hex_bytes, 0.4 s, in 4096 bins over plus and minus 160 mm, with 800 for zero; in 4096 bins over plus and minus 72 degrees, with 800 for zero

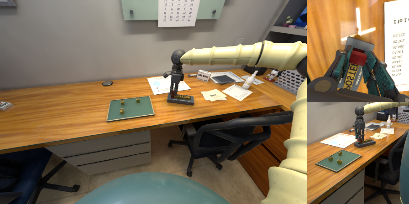R 143 428 596, 0 100 0, 19 0 98, 35. Camera 511, 0 67 75, 100 0 0

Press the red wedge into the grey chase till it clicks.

7EF8099278008007FFFFD
